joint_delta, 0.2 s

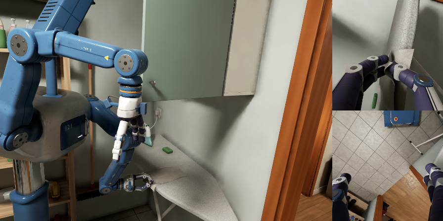R joints 162 0 80 0 -81 -90, 546 -225 1329, 0 0 -100, 0 100 0, 126, tips 0 -75 146, 12 74 147, -12 74 147. L joints 79 -21 108 -122 -109 -148, 449 263 899, 84 55 -3, 6 -16 -99, 0, tips 0 8 145, 12 -6 147, -12 -7 146. Torso joints 831. Camera 800 -769 1601, -26 93 -26, 96 29 7

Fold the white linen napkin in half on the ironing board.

L504495505505502502516t500513500i500486499m500487500
